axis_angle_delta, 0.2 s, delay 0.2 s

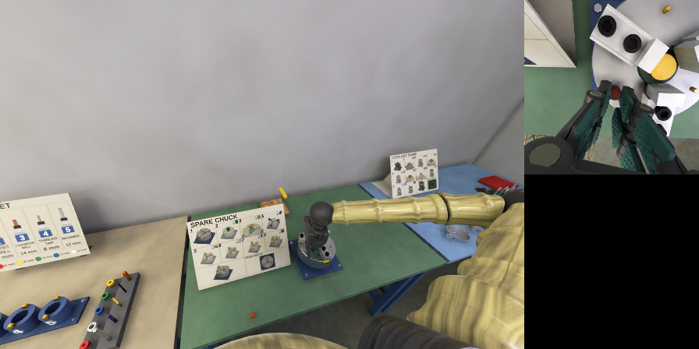R 451 -407 131, 0 0 -100, -40 -92 0, 13. Base. Camera 131 -36 833, 76 -33 -57, -40 -92 0

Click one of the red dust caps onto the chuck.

position: 0.0 -0.1 -1.0; rotation: 0.91 -0.42 -0.02 0.5; gripper: 0.0
base: 0.0 0.0 0.0
